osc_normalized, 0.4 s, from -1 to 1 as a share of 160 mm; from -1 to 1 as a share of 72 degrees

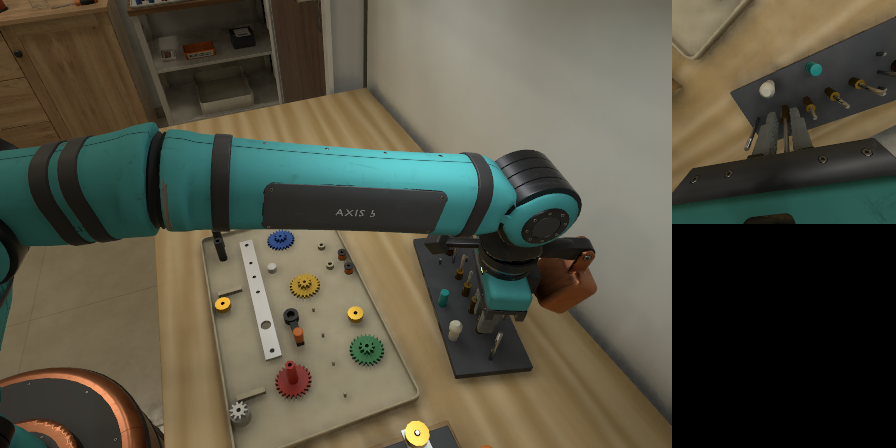R 927 -46 852, 0 1 -100, 26 97 1, 18. Camera 674 -363 1381, 10 72 -69, 98 -18 -4

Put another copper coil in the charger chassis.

[0.008, 0.003, 0.224, 0.000, 0.000, 0.000, 0.67]
